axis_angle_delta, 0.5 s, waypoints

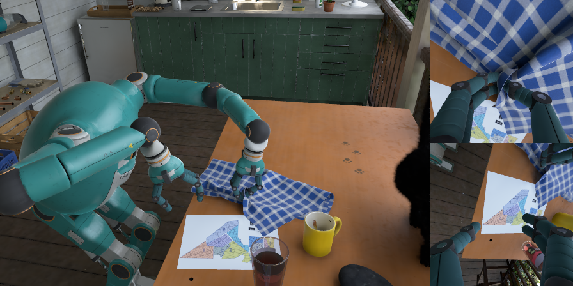R 440 -274 149, 27 15 -95, 87 39 31, 72, tips 0 -45 146, 12 44 147, -12 44 147. L 571 -66 25, -16 -8 -98, 91 36 -18, 0, tips 0 7 141, 12 -10 144, -12 -8 143. Camera 736 -1013 783, -22 83 -50, 97 24 -4

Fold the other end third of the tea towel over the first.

right position: 0.0 0.0 0.0; gripper: 7.2; thumb: 0.0 0.0 0.0; index: 0.0 0.0 0.0; middle: 0.0 0.0 0.0
left position: 0.5 0.1 -0.2; rotation: 0.31 -0.95 -0.01 3.8; thumb: 0.0 -1.9 -1.1; index: 0.0 1.9 -0.8; middle: 0.0 1.6 -0.7
